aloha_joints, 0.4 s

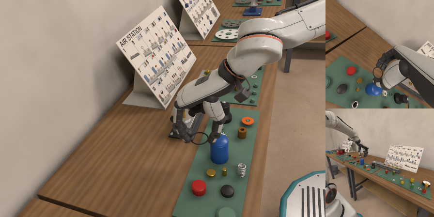R joints -35 1 99 -41 59 30, 570 285 105, -1 0 -100, 100 1 -1, 43, tips 21 33 176, 33 97 178, 9 98 178, -15 61 79, -31 59 72. Torso joints 249. Base. Camera 396 801 598, 38 -72 -58, -92 -37 -13
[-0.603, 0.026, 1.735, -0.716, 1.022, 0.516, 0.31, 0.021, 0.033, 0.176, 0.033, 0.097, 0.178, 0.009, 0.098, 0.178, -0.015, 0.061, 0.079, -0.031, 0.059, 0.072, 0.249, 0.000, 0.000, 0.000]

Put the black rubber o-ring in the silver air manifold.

[-0.391, 0.050, 1.664, -0.568, 0.979, 0.258, 0.21, 0.022, 0.043, 0.175, 0.033, 0.092, 0.177, 0.009, 0.093, 0.176, -0.015, 0.062, 0.079, -0.031, 0.059, 0.072, 0.249, 0.000, 0.000, 0.000]
